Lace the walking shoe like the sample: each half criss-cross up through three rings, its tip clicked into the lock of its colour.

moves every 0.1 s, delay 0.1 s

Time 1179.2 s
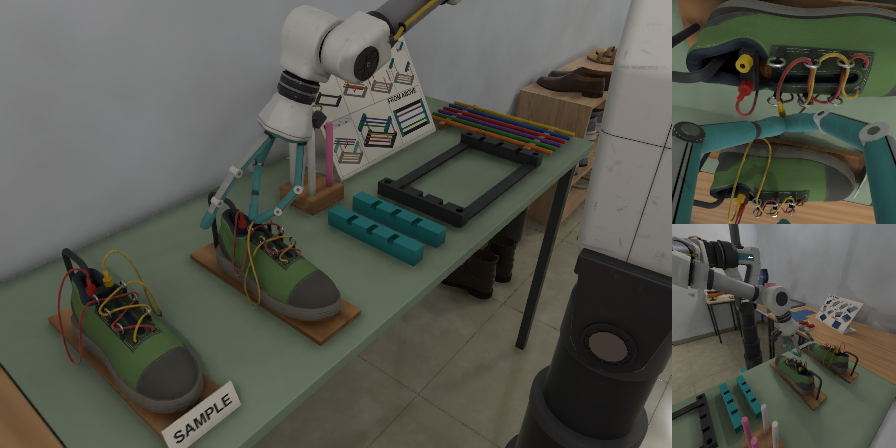C533 R470621436465592484540499408065t500496699i506502699m407553696e572521485

R503510505
R501508504
R501506503
R500505503
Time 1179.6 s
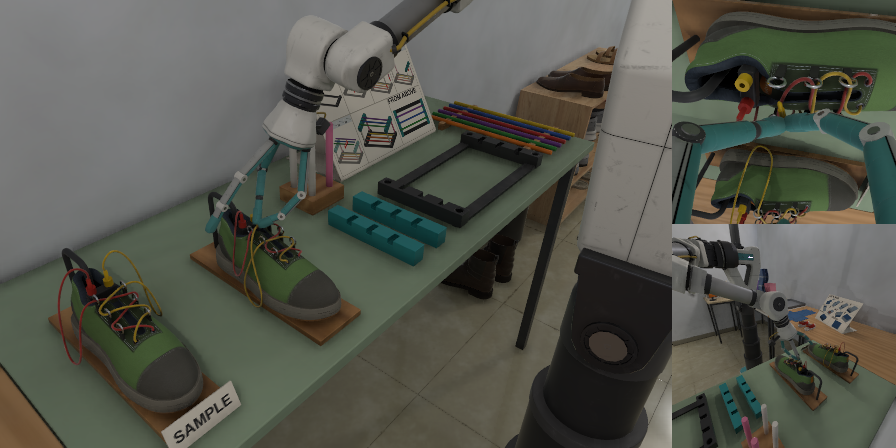C533 R470625439464592484539499408065t500496699i506502699m407553696e574524486

R500504503
R500503502
R500502501
hold
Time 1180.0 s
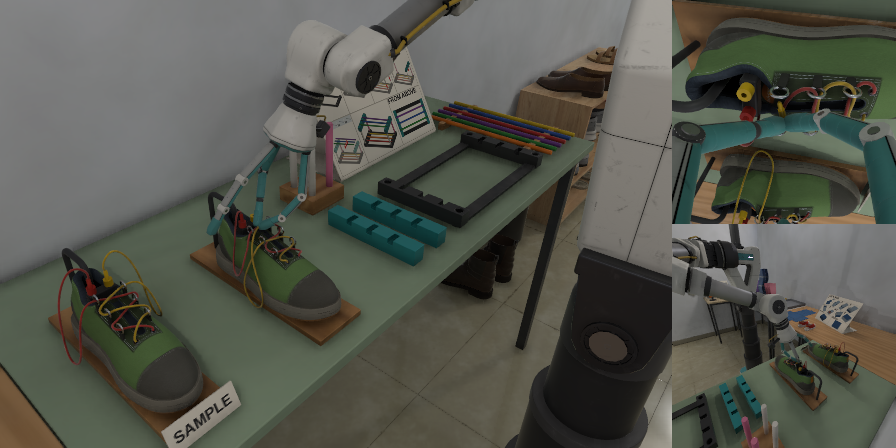C533 R470626440464592484539499408065t500496699i506502699m407553696e574525486

hold
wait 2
R501499499499501501500
R503500500498502502500
R504501501498502502500
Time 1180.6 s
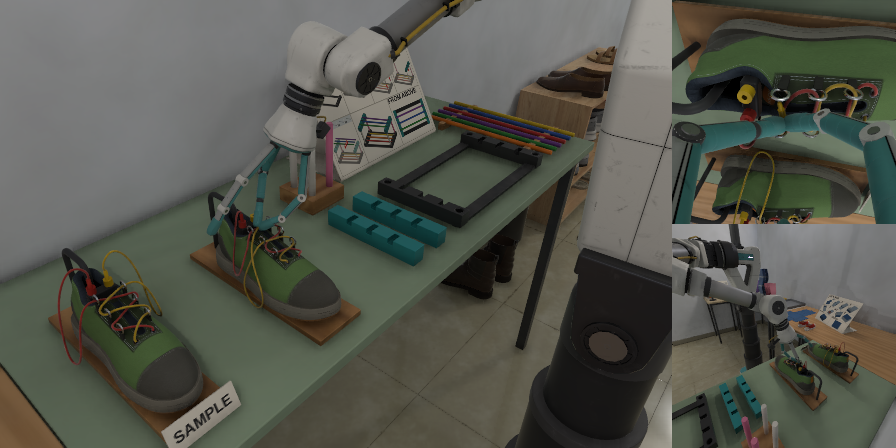C533 R470627440464592483539499408065t500496699i506502699m407553696e574525486

R503500501499502502500
R502500502500501501500
R502500502
R502499502
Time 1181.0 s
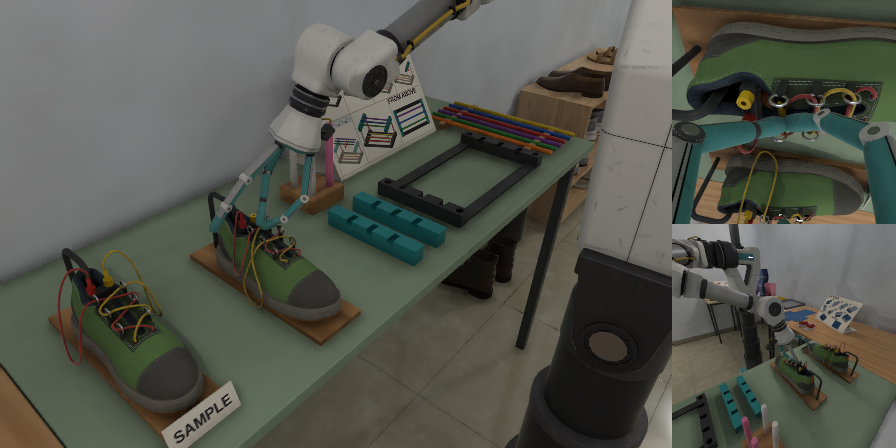C533 R471627441462591483537498407065t500496699i506502699m407553696e577526486

R502499502
R502498502
R502499503
R502499503
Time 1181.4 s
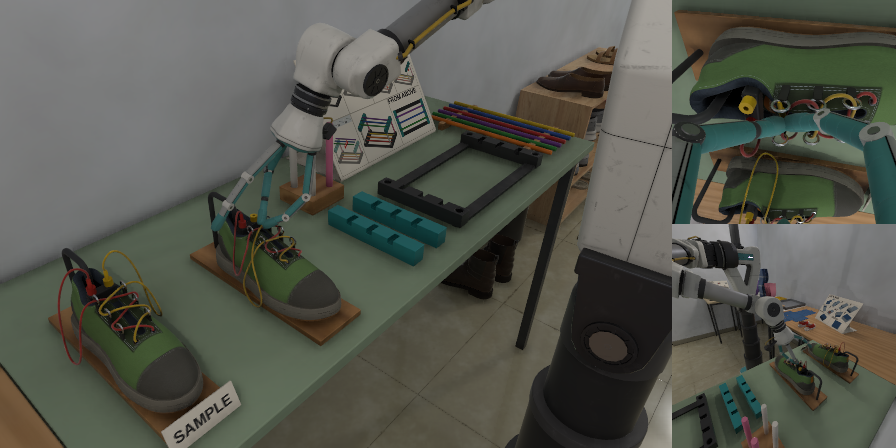C533 R472627443462591483537498407065t500496699i506502699m407553696e578526487

R502499502
R502499501
R502499500
hold
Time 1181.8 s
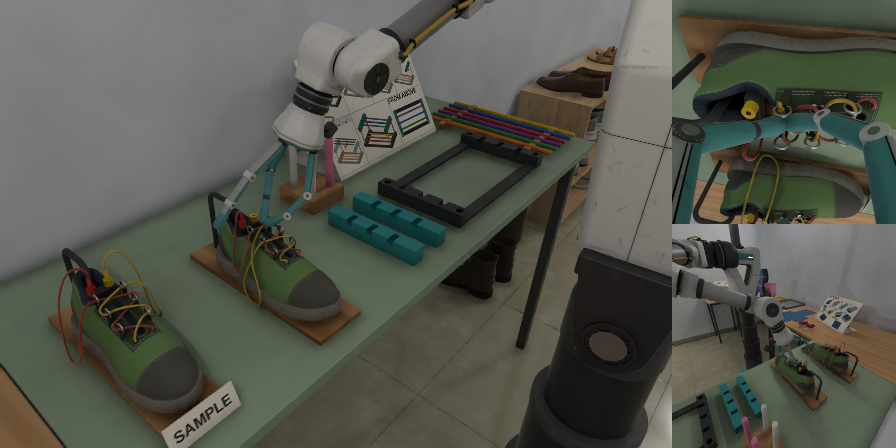C533 R472627444462591483537498407065t500496699i506502699m407553696e579526487

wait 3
R500499499
hold
R501499500
hold
hold
